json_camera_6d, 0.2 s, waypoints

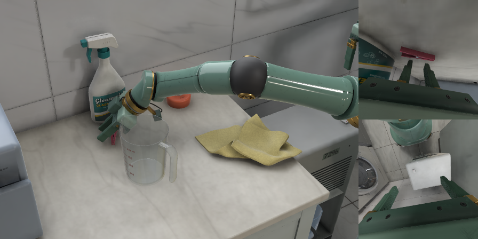R 540 -176 1518, -1 78 63, -87 30 -39, 110. L -209 35 1420, -68 58 45, 2 63 -78, 30. Camera 1750, 1 -78 -63
{"right": {"position": [0.540, -0.176, 1.518], "rotation": [0.487, 0.556, -0.673, -0.873, 0.298, -0.386], "gripper": 0.110}, "left": {"position": [-0.209, 0.035, 1.420], "rotation": [0.732, 0.518, 0.442, 0.024, 0.629, -0.777], "gripper": 0.030}}

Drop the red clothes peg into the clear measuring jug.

{"right": {"position": [0.540, -0.176, 1.518], "rotation": [0.487, 0.556, -0.674, -0.873, 0.298, -0.385], "gripper": 0.110}, "left": {"position": [-0.209, 0.039, 1.423], "rotation": [0.731, 0.519, 0.443, 0.023, 0.630, -0.776], "gripper": 0.030}}
